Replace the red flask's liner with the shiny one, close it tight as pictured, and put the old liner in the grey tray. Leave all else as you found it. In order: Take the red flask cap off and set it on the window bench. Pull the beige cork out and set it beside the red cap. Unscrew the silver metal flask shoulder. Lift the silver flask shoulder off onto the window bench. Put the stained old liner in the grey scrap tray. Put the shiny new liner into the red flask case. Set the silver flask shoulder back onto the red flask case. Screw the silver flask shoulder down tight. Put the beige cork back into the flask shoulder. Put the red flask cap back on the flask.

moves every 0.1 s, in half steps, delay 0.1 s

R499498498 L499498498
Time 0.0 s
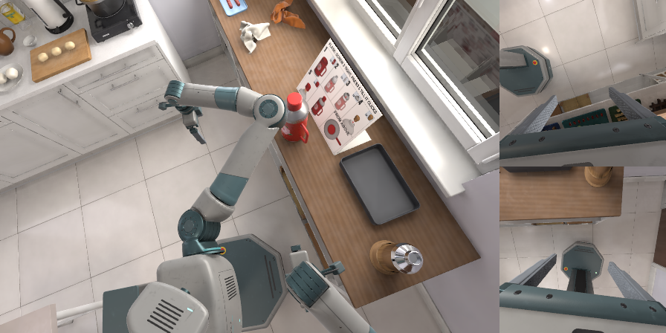C570 R514720235500600500518500402128e560686172 L416744381500600500482500598128e496677354

R499494498 L499494498
R499486498e500490500 L499486498e502490499
R497472497e500476500 L499472498e502476499
R497458497e500462500 L499456498e502460499
R497444497e499450502 L497442497e502450499
R499434498e499442502 L499434498e502444499
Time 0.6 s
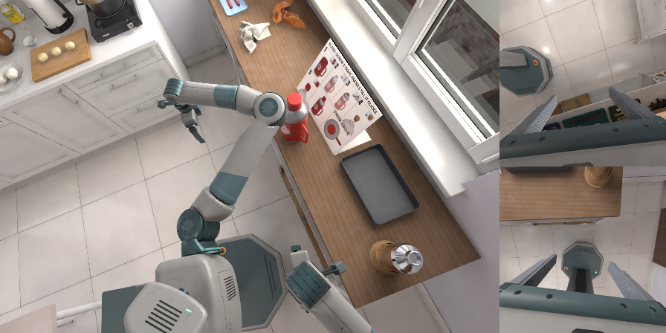C570 R514716235500600500518500402128e560681172 L416740381500600500482500598128e496672354

R499434498e499440502 L499434498e502442499
R499436498e500440500 L499436498e502442499
R499440498e500444500 L499438498e502444499
R499442498e500446500 L499440498e502446499
R497442497e499448502 L499442498e502446499
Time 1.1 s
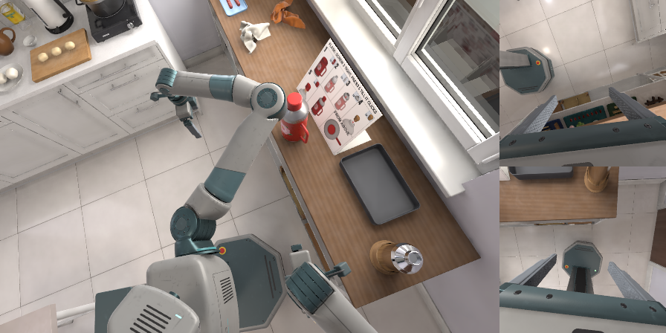C570 R514703235500600500518500402128e560668172 L416726381500600500482500598128e496659354

R497444497e499448502 L499442498e502446499
R497444497e499448502 L499444498e502446499
R499446498e500448500 L499444498e502448499
R499446498e500450500 L499446498e502450499
R499446498e500452500 L499446498e502452499
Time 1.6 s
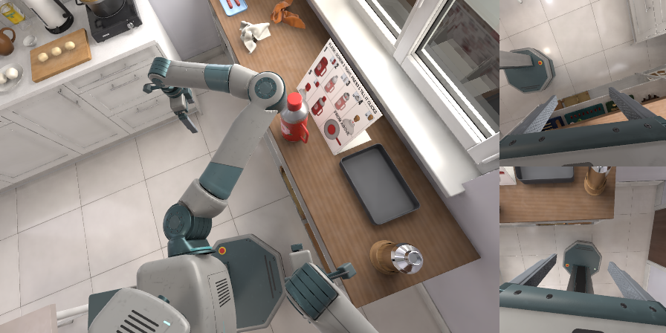C570 R514691235500600500518500402128e560656172 L416715381500600500482500598128e496648354

R499450498e500454500 L497450497e502454499
R497454497e500458500 L497452497e502456499
R497456497e502460501 L497456497e502458499
R497458497e502462501 L499456498e504458499
R499464498e502466501 L499464498e504460501
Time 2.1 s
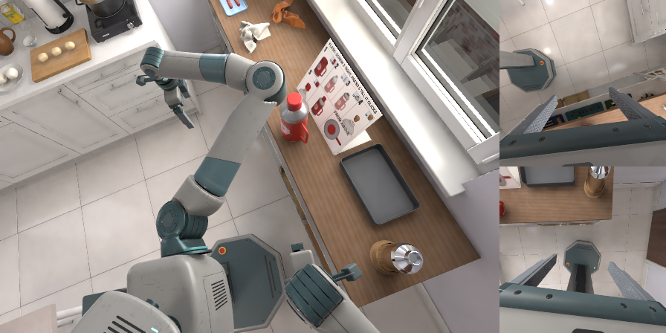C570 R514681235500600500518500402128e560647172 L416705381500600500482500598128e496638354

R499476498 L499476498
hold
hold
hold
B500501500
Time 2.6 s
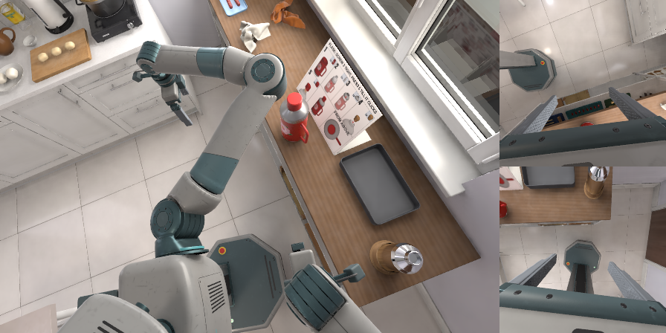C570 R514678235500600500518500402128e560644172 L416702381500600500482500598128e496635354

B501505501
R497498497 B502513503
B503522506
B503530508
B504538510
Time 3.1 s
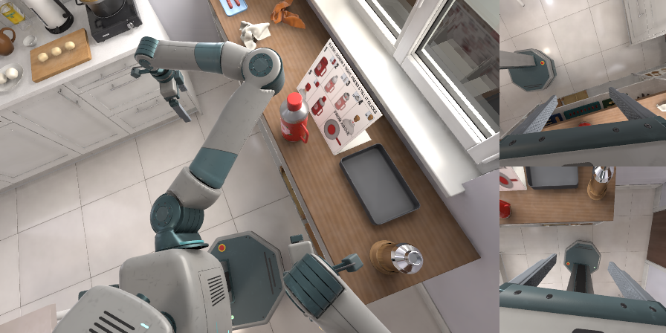C570 R513678244500600500520500402128e560644183 L414701389500600500481500598128e493635363

B505545512
B506551513
B507555514
B507559515
B507562517
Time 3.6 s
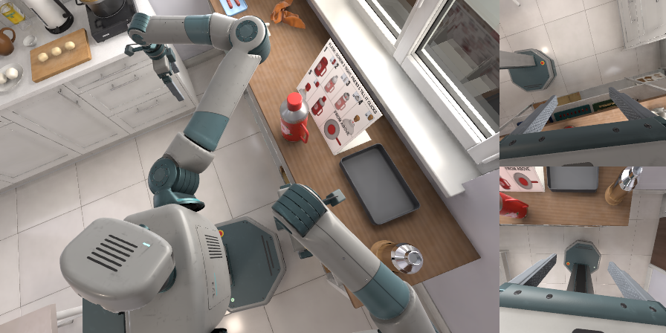C570 R509678275500600500524500403128e559644216 L403702415500600500476500597128e483635393

B507564517
B507565517
B507564517
B507563516
B507559515
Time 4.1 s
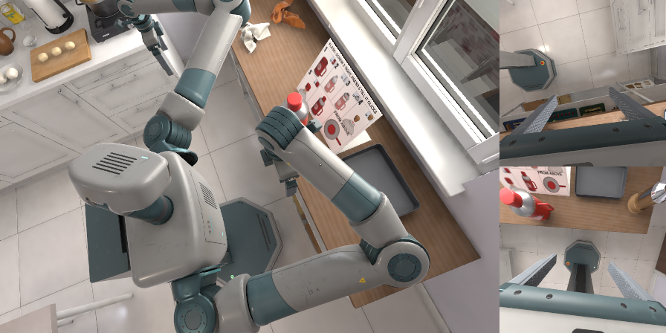C570 R502678313500600500530500405128e555644257 L387702446500600500470500595128e469635429

B506555514
B506550514
B505544512
B505537510
B504529507
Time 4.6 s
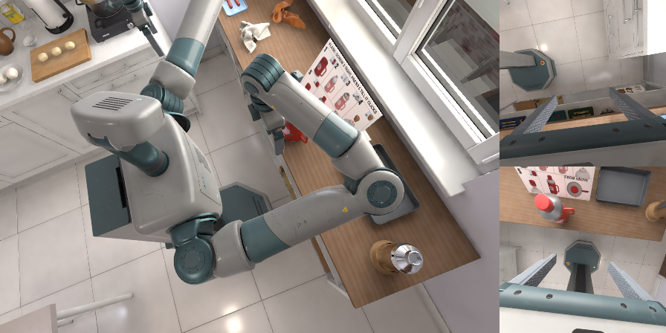C570 R495678342500600500534500406128e551644287 L374702469500600500466500594128e457635455

B503521505
B501513503
hold
hold
hold
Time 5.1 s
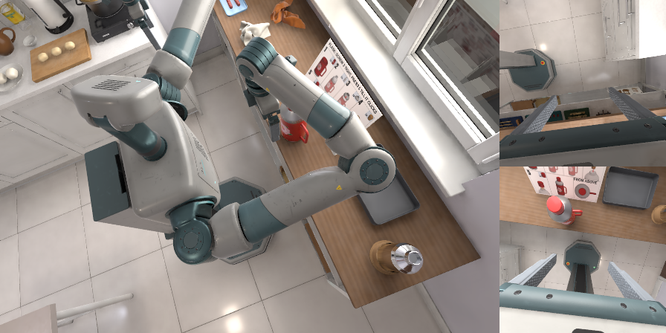C570 R493678348500600500535500406128e550644294 L371702474500600500465500594128e454635462

hold
hold
hold
hold
hold
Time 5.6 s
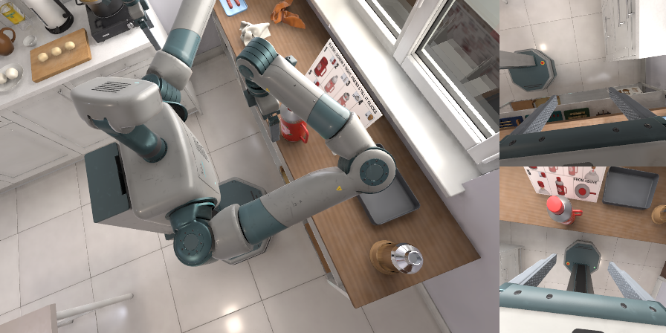C570 R493678348500600500535500406128e550644295 L371702475500600500465500594128e454635462

hold
hold
hold
hold
R501498502500502500462e501494498 L501496490494502505500
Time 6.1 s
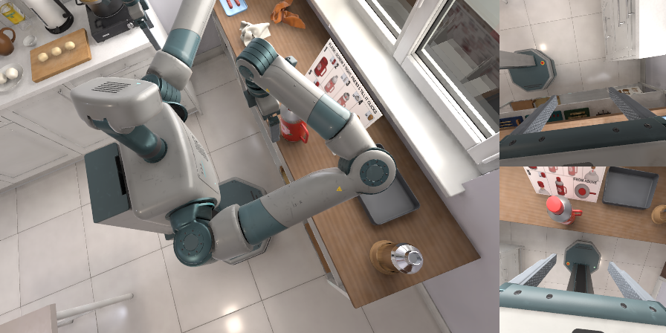C570 R493678348500600500535500406128e550644295 L371702475500600500465500594128e454635462

R504500507500504500500e500484494 L504492478487506509500
R509500513500508500500e498476491 L510486467477508516500
R511502518500510500500e498476491 L512482458469510520500
R512500522502510501500e498476493 L515480454464512523500
R514500523502510501500e497474495 L518478451462514524500
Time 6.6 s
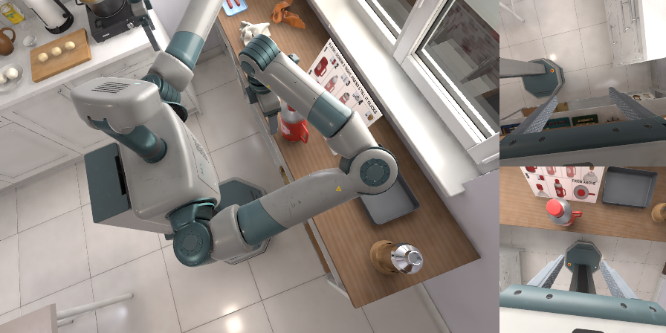C570 R495678351500600499531499405090e550639293 L374699469489598485469511595128e462641459

R514500525502510499500e497474495 L518478451462514524500
R516500523501512498500e495474496 L518476453462512524500
R514500523501512498500e494474498 L515478454462510524500
R512500522500512500500e494476498 L515478456462510524500
R512500522502510501500e494476498 L515480456462510524500
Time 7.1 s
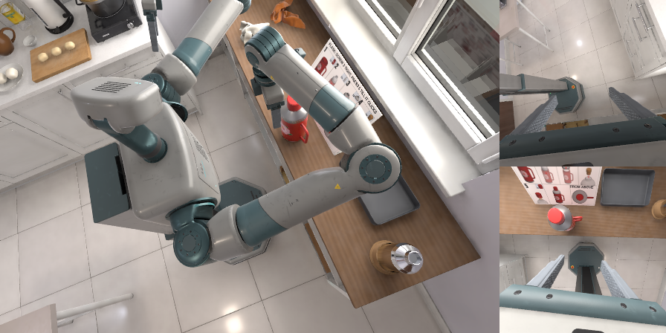C570 R499679357500600499523499403090e548633292 L377695460470587461474532591128e473653453

R512502522502510501500e494478498 L515480456462510524500
R512504522502510501500e492478500 L517480455462508524500
R512504522500512500500e491476502 L519480456462508524500
R512504522500512500500e491478504 L521480456459508526500
R510504524501512498500e490478505 L523480457459506526500
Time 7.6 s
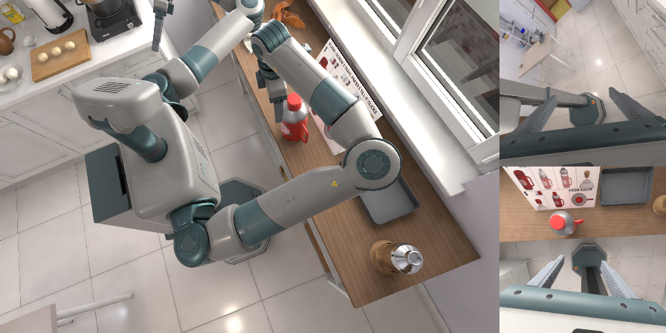C570 R502680362500600499515499401090e547628292 L381692451453566442472551581128e482667446

R510504524502512499500 L522478459460504524500
R508506523502510499500 L522474459462504524500
R508504521502510501500 L522472461460504524500
R509506519500510500500 L523474463459502526500
R510506517500512500500 L525476466459500526500
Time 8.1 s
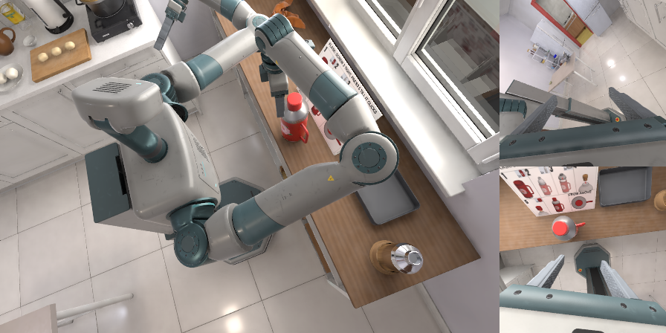C570 R504681367500600500507500400090e545627294 L386687443441538429464567565128e487683438

R510506517500512500500 L526478468461500526500
R509506519502512499500 L528480469462498524500
R510506517502510499500 L530480469462498524500
R511508518501510498500 L531480472462496524500
R512508516500510500500 L533480472461494526500e501564454
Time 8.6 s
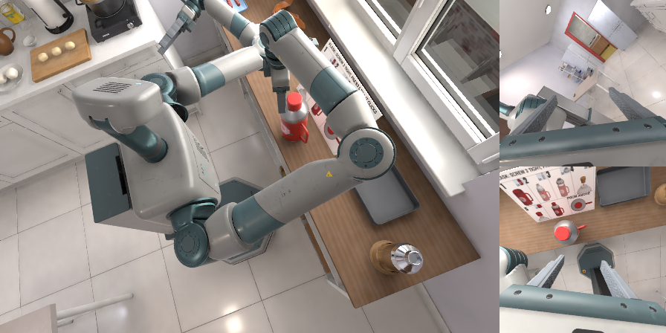C570 R506683372500600500499500400090e545627297 L392683437438506422450574545128e489698428

R511510518500512500500 L534482475463492527500
R510510517500512500500 L536484475465490527500
R510510517500512500500 L538488476465488527500
R508510515502510501500 L540488476464488529500
R508510515502510499500 L542490477464486529500
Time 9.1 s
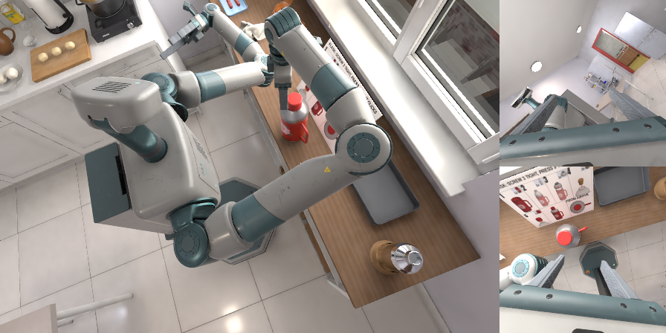C570 R509685376500600500491500400090e544629299 L400680433445473421434572522128e487711419

R509510513502510499500 L547492476466484530500
R509510513501512498500 L548494477471482529500
R509510513500512500500 L550498477472480531500e481550465
R508510515500512500500 L550502479474478532500
R508510515500510500500 L553506482474478532500
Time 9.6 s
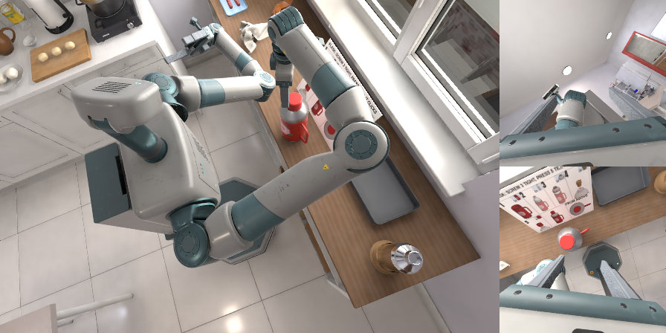C570 R511688379500600500483500401090e543630301 L410680429464445424418558498128e484723411

R507510512500510500500 L558510481478476531500
R507510512500510500500 L560514480482474532500
R507510512502510501500 L558516481487474532500
R505510512502510499500 L551518484489476530500e446570463
R504508509501510498500 L548518487492478527500e402610444
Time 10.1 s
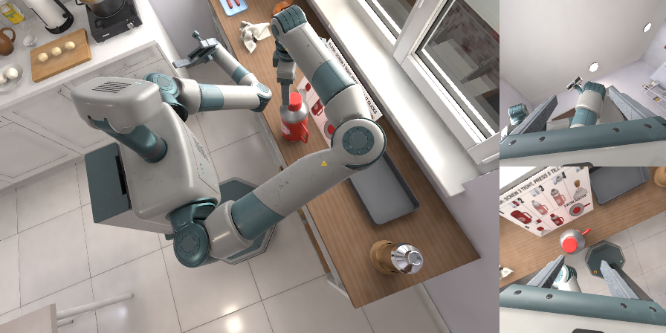C570 R513690383500600500476500403090e543631304 L422683426490430429410537476128e478733405

R504506507501508498500 L546522484495478526500e353638426
R502504507500508500500 L545526482499478525500e332632426
R504506507502508501500 L552534480500476527500e328610433
R504510509500510500500 L562542481501474532500e334586441
R507512512500510500500 L572552481503470534500e340568449
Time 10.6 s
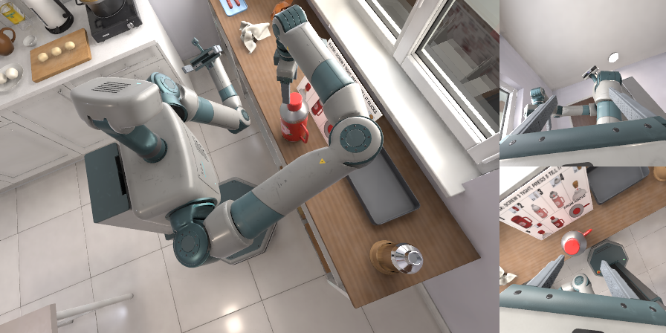C570 R514692385500600500470500405090e542632305 L433689423515430430410519462128e446758391

R507514512500510500500 L576560483506470535500e352550459
R507514512500508500500 L576566483510470536500e368536466
R507514510502508501500 L576572481515470536500e386524471
R507516510 L576578481517470536500e400518473
R507518510501506498500 L576584481519470535500e405512474
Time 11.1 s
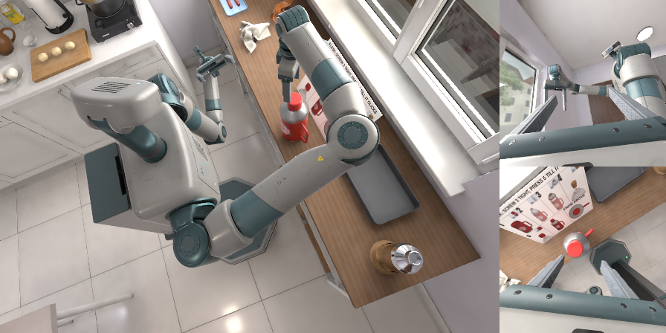C570 R515695388500600500464500407090e542634307 L449703419545442432417501444128e420765383

R507520510501506498500 L576590483522472533500e405508476
R505522510501508498500 L575594485522472531500e397502480
R504524507500508500500 L575598486524472532500e389498486
R504526507500506500500 L573602486526472533500e384492489
R507526506500506500500 L571604485526472531500e383488493
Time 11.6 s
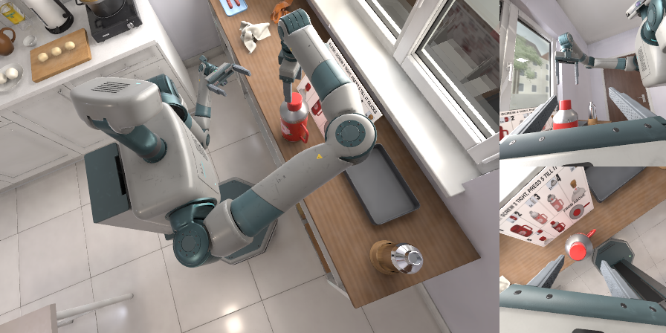C570 R517700391500600500459500409090e541637309 L464722416568465436430494429128e398766379

R507526506502506501500 L571604485527472529500e391482495
R507528506502508501500 L570610487530472527500
R505530506 L570616489530474527500
R503532505500506500500 L572612490528476525500
R502534507500506500500 L577586487524480519500
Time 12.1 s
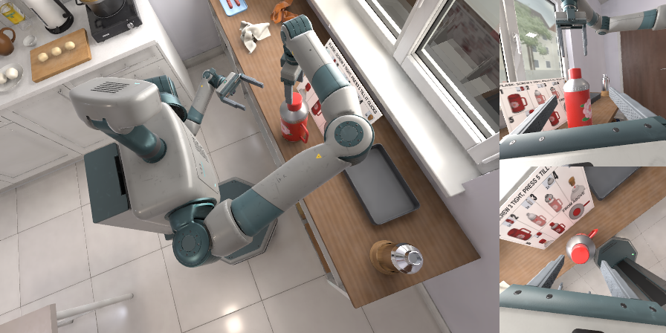C570 R518707392500600500455500410090e542641310 L479746414583491445445497417128e386764375

R500532506501508498500 L580554477517484513500
R500528506 L583524466
R499524502500506500500 L578508460
R499518502 L566500461
R500512500 L548498470
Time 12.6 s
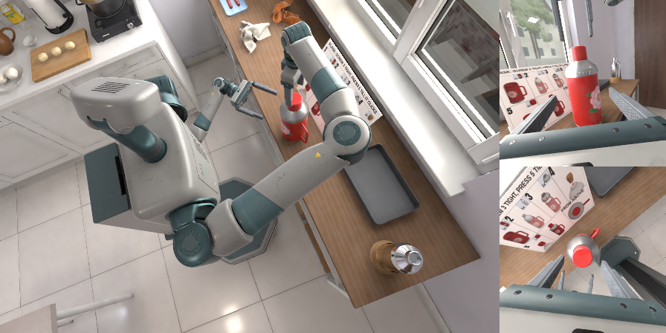C570 R519713394500600500451500413090e541644312 L495753408587499451451500413128e393766369

hold
hold
hold
L499496498
hold
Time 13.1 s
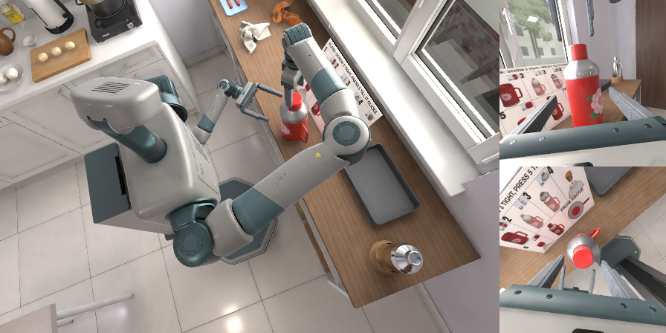C570 R518714394500600500451500413090e541645312 L498753406587499451451500413128e395766367

hold
hold
hold
R497496495 L497496495
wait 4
R499502496 L509496492
R499506496 L517496486
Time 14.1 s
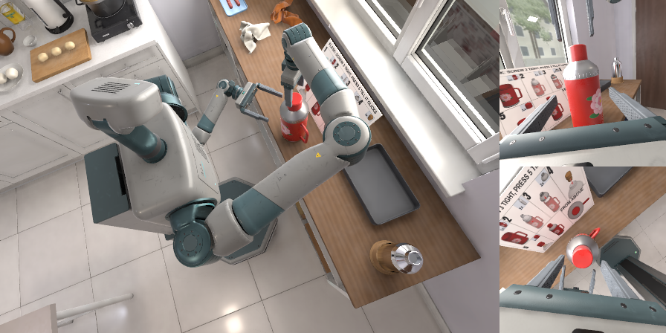C570 R518713394500600500451500413090e541645312 L498753406587500451451500413128e395766367

R499514496 L530496477
R501520496 L539498474502500501500
R501524496501502498500 L546498472
R501524496 L548496470
R499524496 L549496468
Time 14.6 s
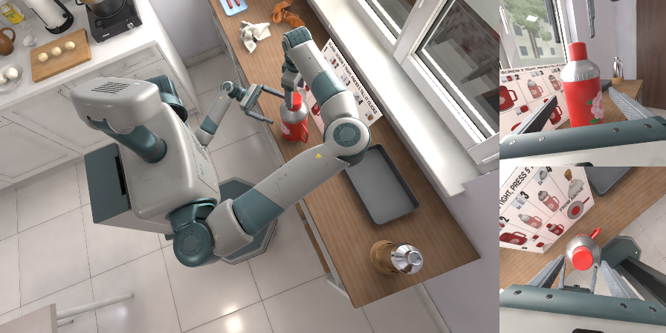C570 R519717394500600500451500413090e542647312 L505753401587500451451500413128e400767365

R499524498 L547496466e540502483
R499524498 L547496466
R501524498 L549494466
R501524498 L549496468
R499524498 L548496470
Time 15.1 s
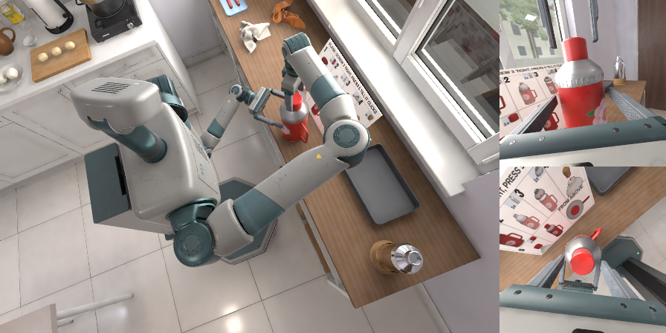C570 R519722394501600500450500413090e542650312 L516752395587500451451500413128e407767361

R497524497 L548496472
R495522496 L545496476
R497518497 L535498481
R496512499 L525500484
hold
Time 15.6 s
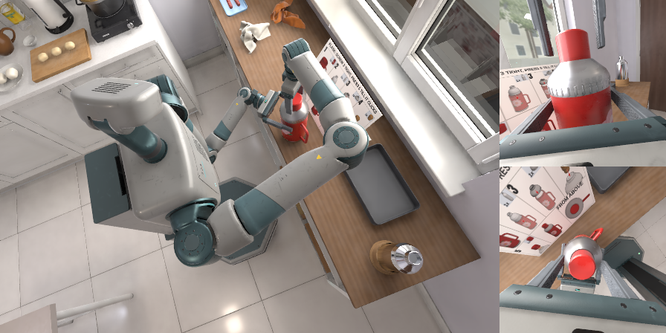C570 R519727394501600500450500413090e542653312 L525752390587500451451500413128e413767359

hold
L501498498
hold
hold
R499498498500500500460 L499498498500502500460
R499498498500500500460 L499498498500502500460
